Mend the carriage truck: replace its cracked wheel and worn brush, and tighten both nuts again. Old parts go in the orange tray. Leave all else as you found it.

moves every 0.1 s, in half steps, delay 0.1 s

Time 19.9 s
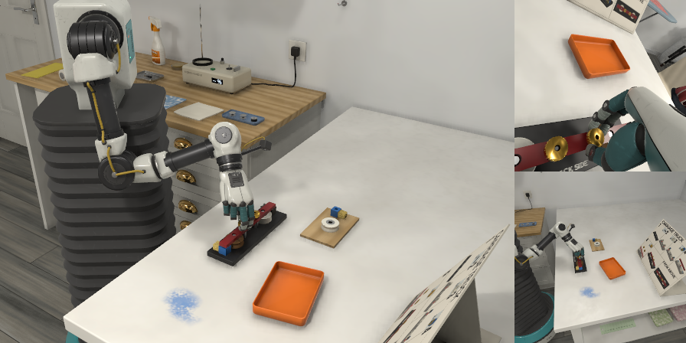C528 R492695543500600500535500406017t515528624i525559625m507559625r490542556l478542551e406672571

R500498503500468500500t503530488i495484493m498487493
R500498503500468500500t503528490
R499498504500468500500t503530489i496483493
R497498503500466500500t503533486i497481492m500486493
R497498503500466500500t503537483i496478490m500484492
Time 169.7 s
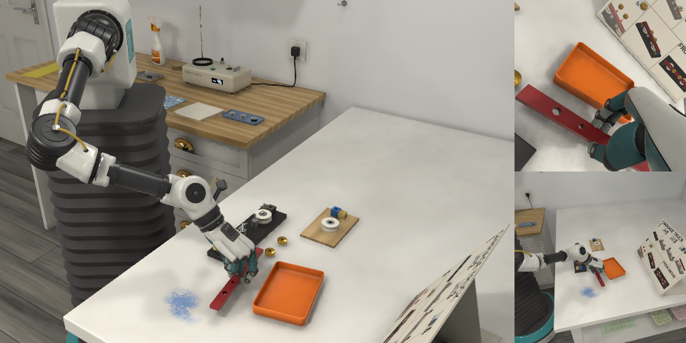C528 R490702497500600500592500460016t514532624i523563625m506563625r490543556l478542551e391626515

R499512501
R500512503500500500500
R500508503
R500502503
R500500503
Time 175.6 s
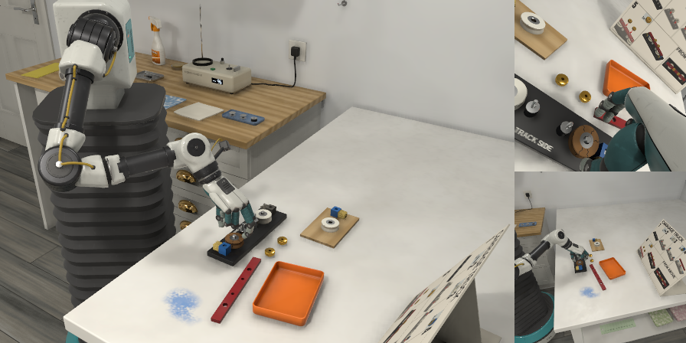C528 R486693535500600500584500446060t515509625i524584625m507585625r490540566l479539559e386652534

R501508501
R500516503
R500522503
R500520503
R500520503
R500520503
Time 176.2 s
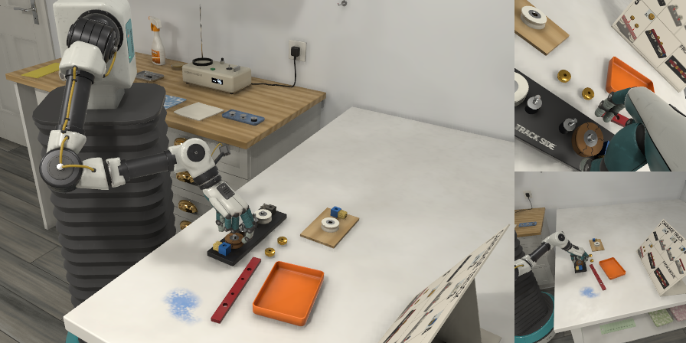C528 R486697535500600500584500447060t515509625i524584625m507585625r490540566l479539559e385655538

R501522501
R504520501
R504512501
hold
hold
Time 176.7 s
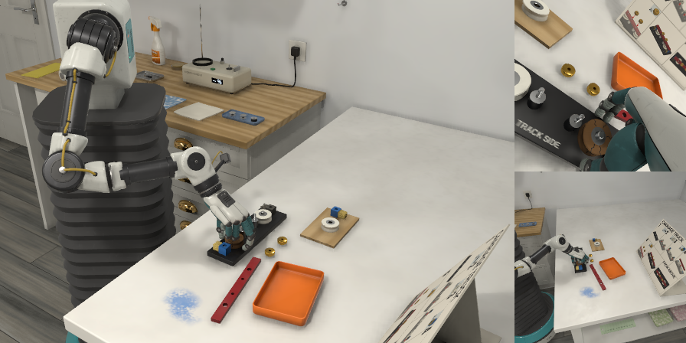C528 R487702535500600500584500446060t515509625i524584625m507585625r490540566l479539559e385658541

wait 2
Rt500506500i500495500m500495500
hold
Ri500495500m500495500
Rt500504500i500495500m500495500
Rt500504500i500495500m500495500
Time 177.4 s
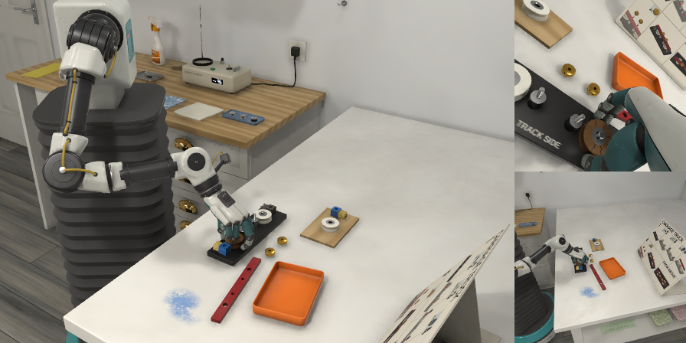C528 R487702535500600500584500446048t515515625i524578625m506578626r490540566l479539559e385658541

Rt500499500i500495500m500495500
Ri500495500m500494500
Ri499500500m500494500
Rt500502500i500499500m500499500
Rt500511499i499496499m500497498r500500499l500500499
Rt501520497i499491498m500493497r500500497l500500497
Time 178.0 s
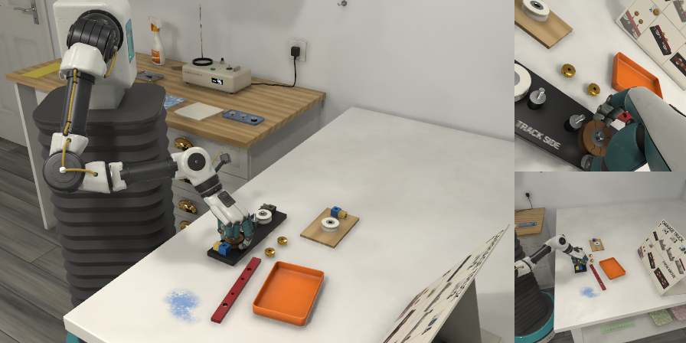C528 R487702535500600500584500446044t515514625i524574626m506573626r490540566l479539559e385658541

R500498503t502523495i499489497m499490496
Ri499489498r500500497l501500497
Rt502522496i499488498m500489497r500500497
R501496501m500489497r500500497l501501498
R501492501r500500497l500500498
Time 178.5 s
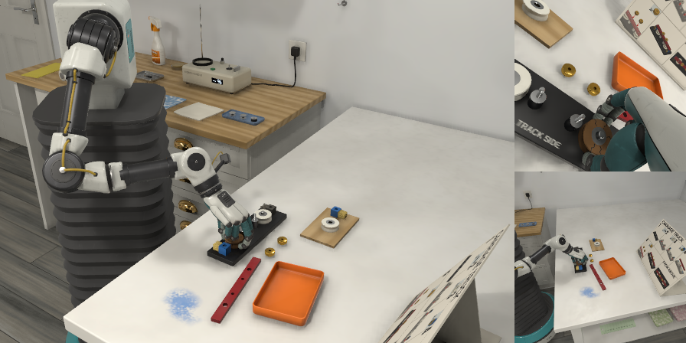C528 R487702535500600500584500446041t515517624i524573625m506572625r490540561l479539555e385657541

R501490501
R500488503t501523495r500501497l500500498
R500488503
R500486503
R503486503r499501499l500501499
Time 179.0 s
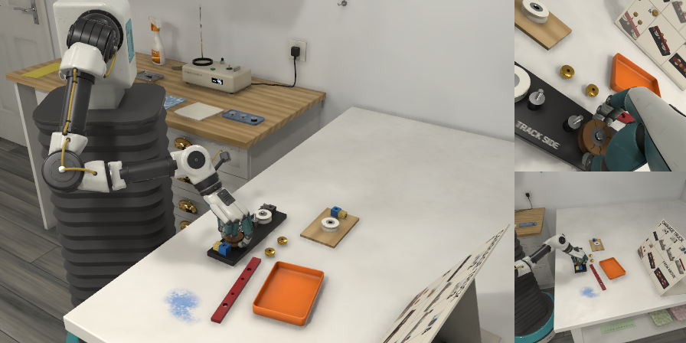C528 R487700535500600500584500446041t515516624i524572625m506572625r491541558l479540552e385656540

R501486504
hold
R500492503r500501499l500501499
hold
hold
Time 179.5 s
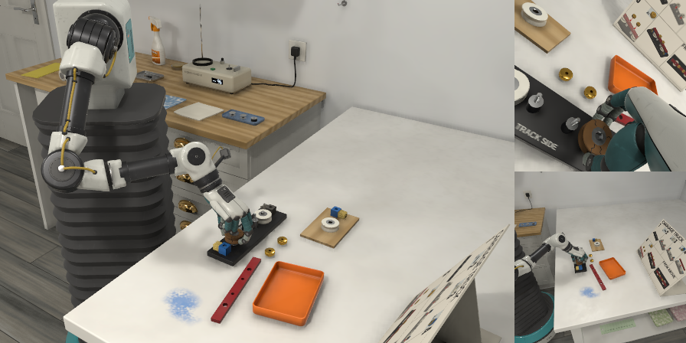C528 R487698535500600500584500446041t515517624i524572625m506572625r490542556l478541551e385655538

hold
R500492503
R500484503
R500478503
R503478500
R511480489500498500500
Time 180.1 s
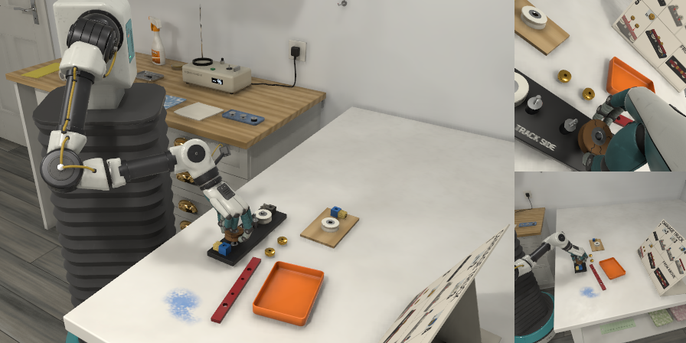C528 R486696535500600500584500446041t515517624i524572625m506572625r490542556l478541551e386653536

R524482476500496500500
R529484467500494500500
R532484464500494500500
R534488455500494500500
R536492443500494500500
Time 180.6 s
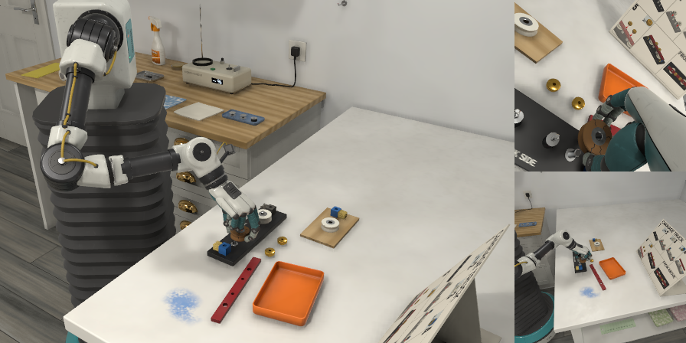C528 R492692528500600500586500450041t515517624i524572625m506572625r490542556l478541551e391646528

R538496439500492500500
R539498438500492500500
R541500439500492500500
R541500439499492499500
R539500440499492499500
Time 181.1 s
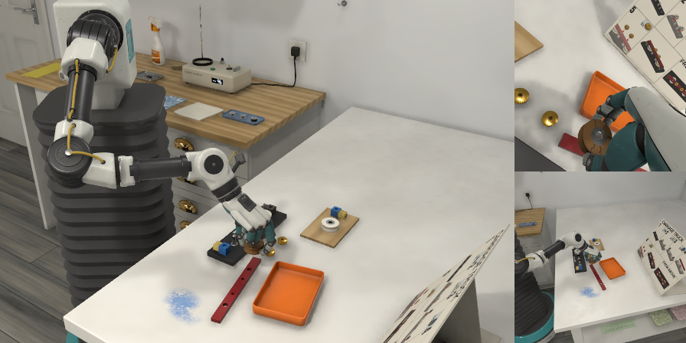C528 R501693513500600501589501455041t515517624i524572625m506572625r490542556l478541551e399642524

R538500439499494499500
R538500439500494500500
R538498436499492499500
R538496436497492500500
R538498436497494500500
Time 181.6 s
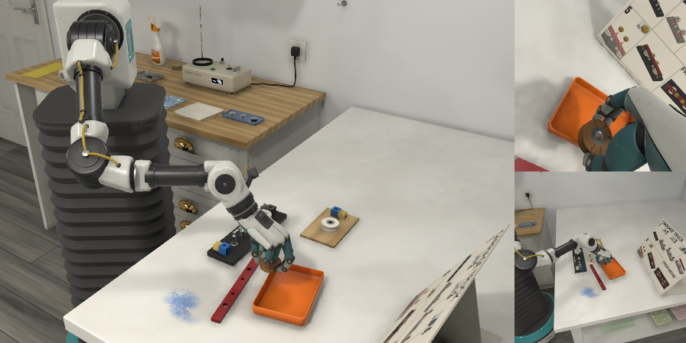C528 R511693497500600501592500461041t515517624i524572625m506572625r490542556l478541551e411643527

R535512445499496499500
R529528456
R517530474
R506524491
R497516500
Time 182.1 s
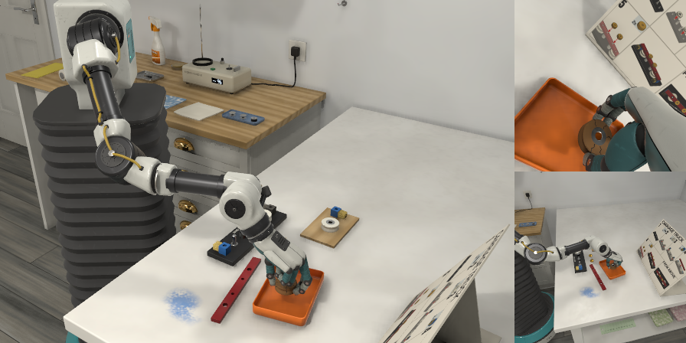C528 R518699486500600501593500464041t515517624i524572625m506572625r490542556l478541551e424644532

R497516503
R497514503t503523495i498488497r500501499
R499514504
R499506501
hold
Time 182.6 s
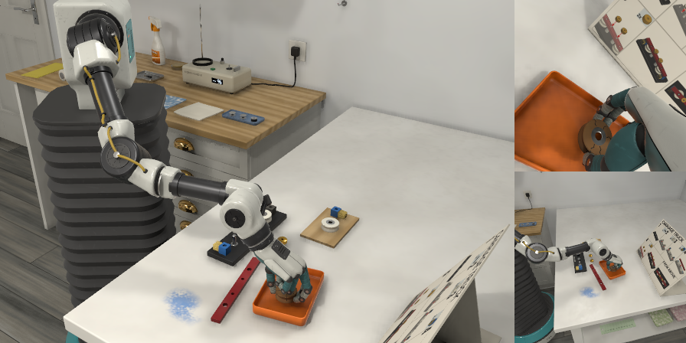C528 R518703486500600500593500464041t516516624i523572625m506572625r490543556l478541551e425646534

R497496503
hold
hold
R497500503
R499504501
R499506501t501523495m500490497
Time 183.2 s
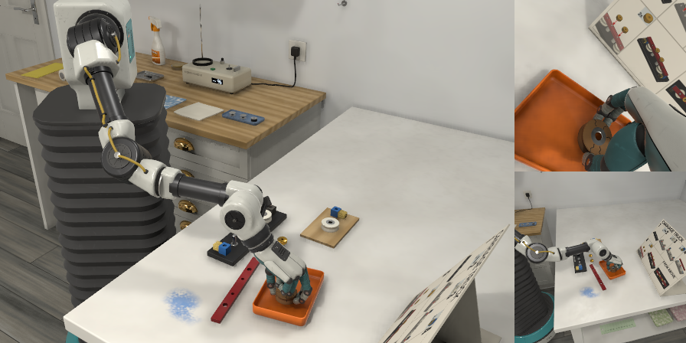C528 R518704486500600500593500464041t516516624i523572625m506572625r490543556l478541551e425646534

R497504503
hold
R497498503
hold
hold
hold
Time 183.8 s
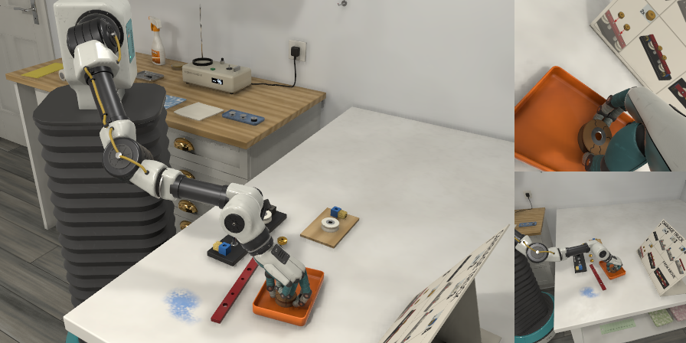C528 R517705486500600500593500464041t515516624i523572625m506572625r490543556l478541551e426646534

hold
R497496503
R497494503t500523495
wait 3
R497496503t501511499i500494499m500495499
Rt501500500i500500501m500499500
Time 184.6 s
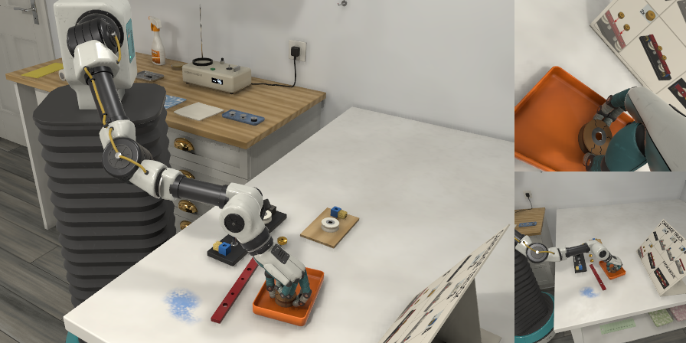C528 R517705486500600500593500464041t514516624i523572625m506572625r490543556l478541551e425646534

Rt500498500i500502500m500502500
Rt500497500i499504500m500504500
Rt500494499i500509499m500510499r500499502l500499501
Rt500495500r500498506l500498505
Rt500499500m500505500r500499504l500499504
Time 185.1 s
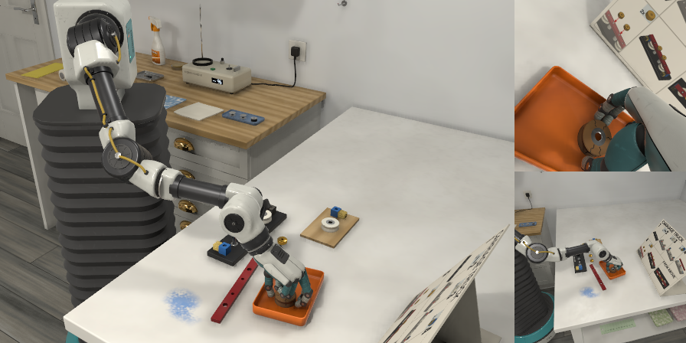C528 R517705486500600500593500464057t515510624i523581625m506581625r490541558l478540552e425646534

Rr500497504
Rr500498503l501499504
Rr500499503l501499504
Rr500500502l501499504
Rr500500502
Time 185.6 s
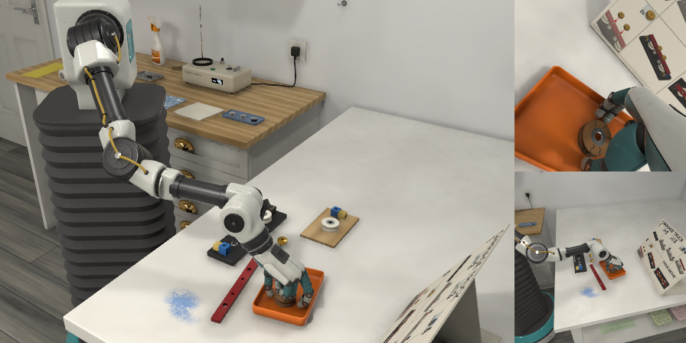C528 R517705486500600500593500464057t515511624i524583625m506583625r490539565l479539560e425646534

Rl500500501
R497494503r500501501
R497482503r500501501
R499468501
R499456501
R499456504
R504460524
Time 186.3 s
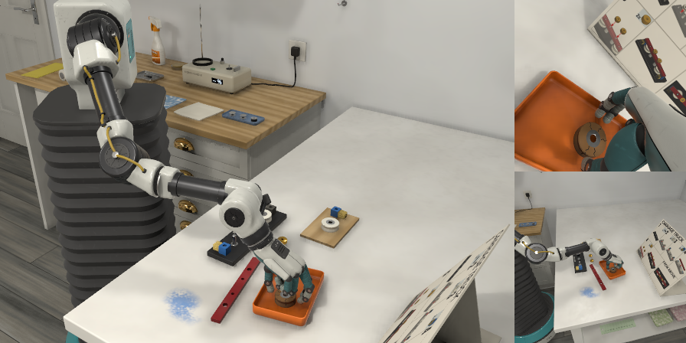C528 R517700486500600500593500463057t515511624i524583625m506583625r490540566l479539560e423644532

R513464544501502501500
R517466556
R520468559500502500500
R527478572500504500500
R536488586500506500500
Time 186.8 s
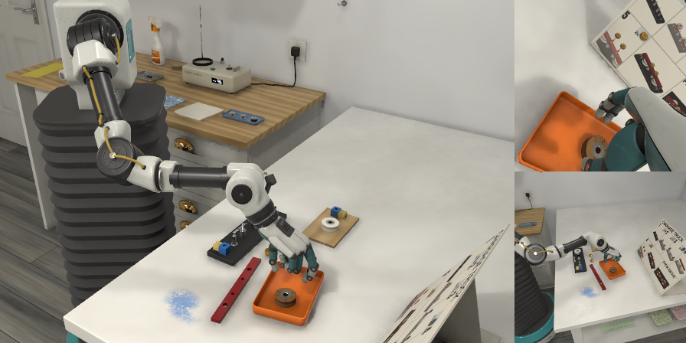C528 R521692496500600500593500462057t515511624i524583625m506583625r490540566l479539560e423647534

R543494593500508500500
R543498593500508500500
R543496593500508500500
R542496594500508500500
R542496594500508500500
